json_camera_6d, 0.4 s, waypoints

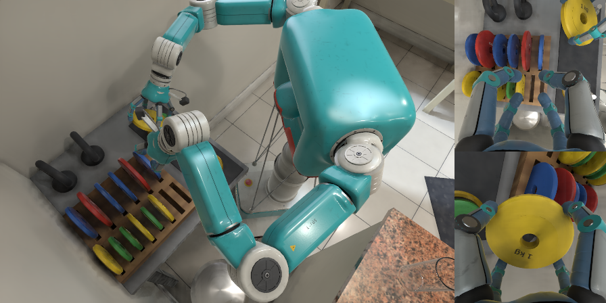R -241 -104 866, -37 76 54, -80 3 -59, 103, tips 0 -59 124, 58 0 124, 0 58 123, -59 0 123. L -185 3 701, -50 19 84, -3 -98 21, 35, tips 0 24 123, 24 0 123, 0 -24 123, -25 0 124. Base. Camera 1670, 2 -47 -88
{"right": {"position": [-0.241, -0.104, 0.866], "rotation": [0.468, 0.650, -0.599, -0.805, 0.034, -0.593], "gripper": 0.103, "thumb": [0.000, -0.059, 0.124], "index": [0.058, 0.000, 0.124], "middle": [0.000, 0.058, 0.123], "ring": [-0.059, 0.000, 0.123]}, "left": {"position": [-0.185, 0.003, 0.701], "rotation": [-0.864, -0.083, -0.497, -0.027, -0.977, 0.210], "gripper": 0.035, "thumb": [0.000, 0.024, 0.123], "index": [0.024, 0.000, 0.123], "middle": [0.000, -0.024, 0.123], "ring": [-0.025, 0.000, 0.124]}, "base": [0.000, 0.000, 0.000]}

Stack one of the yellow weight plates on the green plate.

{"right": {"position": [-0.251, -0.165, 0.917], "rotation": [0.405, 0.795, -0.453, -0.911, 0.307, -0.275], "gripper": 0.088, "thumb": [0.000, -0.029, 0.122], "index": [0.016, -0.003, 0.118], "middle": [0.000, 0.014, 0.116], "ring": [-0.014, -0.003, 0.116]}, "left": {"position": [-0.224, 0.020, 0.818], "rotation": [-0.874, -0.073, -0.480, 0.025, -0.994, 0.105], "gripper": 0.034, "thumb": [0.000, 0.024, 0.123], "index": [0.024, 0.000, 0.123], "middle": [0.000, -0.024, 0.123], "ring": [-0.025, 0.000, 0.123]}, "base": [0.000, 0.000, 0.000]}
